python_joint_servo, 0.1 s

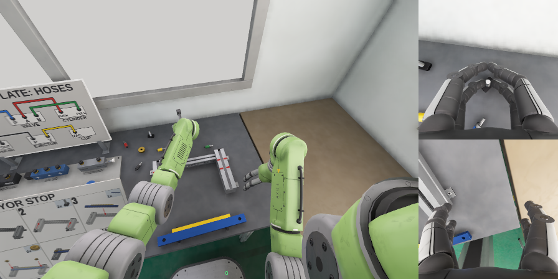R joints 19 -39 64 93 111 160 -160, 358 -287 78, 2 1 -100, -32 -95 -2, 126, tips 18 -74 147, 18 74 147, -18 74 147, -18 -74 147. L joints -24 36 12 41 135 60 -63, 760 -4 39, 70 10 -71, 14 -99 0, 0, tips 18 5 147, 18 -8 147, -18 -11 147, -18 11 146. Torso joints 721. Base. Camera 108 -17 741, 61 -13 -78, -20 -98 0
right.servo_j([0.327, -0.672, 1.113, 1.620, 1.929, 2.794, -2.792])
right.gripper.move(0.126)
right.move_thumb(0.018, -0.074, 0.147)
right.move_index(0.018, 0.074, 0.147)
right.move_middle(-0.018, 0.074, 0.147)
right.move_ring(-0.018, -0.074, 0.147)
left.servo_j([-0.423, 0.626, 0.202, 0.713, 2.354, 1.054, -1.106])
left.gripper.move(0.000)
left.move_thumb(0.018, 0.005, 0.147)
left.move_index(0.018, -0.008, 0.147)
left.move_middle(-0.018, -0.011, 0.147)
left.move_ring(-0.018, 0.011, 0.146)
torso.move(0.721)
base.move(0.000, 0.000, 0.000)

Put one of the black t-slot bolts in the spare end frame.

left.servo_j([-0.422, 0.623, 0.207, 0.716, 2.355, 1.059, -1.112])
left.move_thumb(0.018, 0.000, 0.145)
left.move_index(0.018, -0.004, 0.145)
left.move_middle(-0.018, -0.006, 0.145)
left.move_ring(-0.018, 0.006, 0.145)
